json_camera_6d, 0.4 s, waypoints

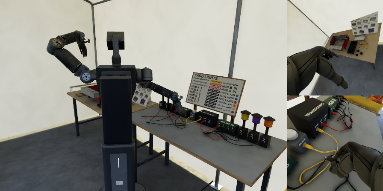R 355 185 1766, 11 74 67, 53 52 -66, 2, tips 15 29 91, 15 48 92, 5 37 53, -8 35 47, -18 35 42. L -530 -359 1736, 0 96 28, 8 28 -96, 81, tips 13 10 103, 18 -89 104, 3 -90 105, -11 -90 102, -24 -88 86. Base. Camera 1570, 0 -96 -28
{"right": {"position": [0.355, 0.185, 1.766], "rotation": [0.838, -0.428, 0.339, 0.535, 0.521, -0.665], "gripper": 0.002, "thumb": [0.015, 0.029, 0.091], "index": [0.015, 0.048, 0.092], "middle": [0.005, 0.037, 0.053], "ring": [-0.008, 0.035, 0.047], "little": [-0.018, 0.035, 0.042]}, "left": {"position": [-0.530, -0.359, 1.736], "rotation": [0.997, -0.025, 0.079, 0.083, 0.279, -0.957], "gripper": 0.081, "thumb": [0.013, 0.010, 0.103], "index": [0.018, -0.089, 0.104], "middle": [0.003, -0.090, 0.105], "ring": [-0.011, -0.090, 0.102], "little": [-0.024, -0.088, 0.086]}, "base": [0.000, 0.000, 0.000]}

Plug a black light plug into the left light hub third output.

{"right": {"position": [0.356, 0.194, 1.853], "rotation": [0.846, -0.439, 0.302, 0.528, 0.618, -0.582], "gripper": 0.000, "thumb": [0.015, 0.035, 0.087], "index": [0.016, 0.042, 0.088], "middle": [0.005, 0.037, 0.053], "ring": [-0.008, 0.035, 0.047], "little": [-0.018, 0.035, 0.042]}, "left": {"position": [-0.530, -0.359, 1.736], "rotation": [0.997, -0.025, 0.079, 0.083, 0.278, -0.957], "gripper": 0.081, "thumb": [0.013, 0.010, 0.103], "index": [0.018, -0.089, 0.104], "middle": [0.003, -0.090, 0.105], "ring": [-0.011, -0.090, 0.102], "little": [-0.024, -0.088, 0.086]}, "base": [0.000, 0.000, 0.000]}
